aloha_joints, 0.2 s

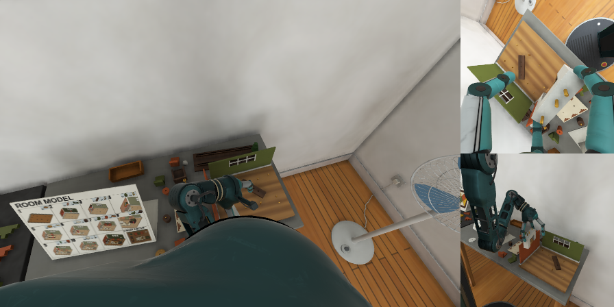R joints -45 -5 136 -68 -111 -126, 340 56 283, 24 -24 -94, -63 70 -34, 118, tips 0 -52 156, 65 38 153, -65 37 153. Torso joints 838. Base. Camera 99 18 921, 54 13 -83, 24 -97 0
[-0.792, -0.084, 2.376, -1.185, -1.936, -2.193, 0.80, 0.000, -0.052, 0.156, 0.065, 0.038, 0.153, -0.065, 0.037, 0.153, 0.838, 0.000, 0.000, 0.000]

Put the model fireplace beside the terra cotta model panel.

[-0.650, -0.106, 2.282, -1.084, -1.828, -2.111, 0.70, 0.000, -0.052, 0.156, 0.031, 0.018, 0.154, -0.031, 0.017, 0.154, 0.838, 0.000, 0.000, 0.000]
